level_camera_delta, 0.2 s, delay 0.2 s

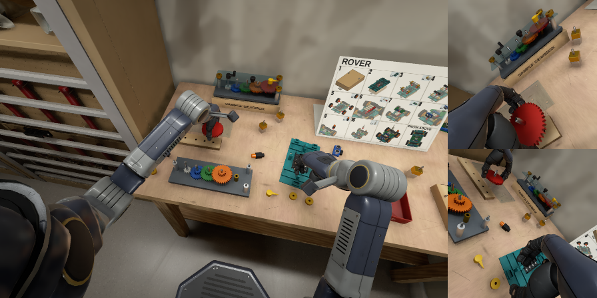R 231 550 277, 0 100 0, -22 0 98, 38, tips 15 21 124, 24 73 125, 6 74 125, -10 40 66, -21 39 59. L -42 584 497, -1 100 0, -21 0 -98, 72, tips 15 -5 125, 23 -91 125, 6 -92 125, -10 -42 57, -21 -42 51. Base. Head 12 55. Camera 685, 0 82 57, 100 0 0

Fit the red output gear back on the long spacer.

R500500500500500500501t500500500i500500500m500500500r500500500l500500499 L508475484500500500486t501479499i499511500m501511499r500501501l500500500 B500500500 E500500
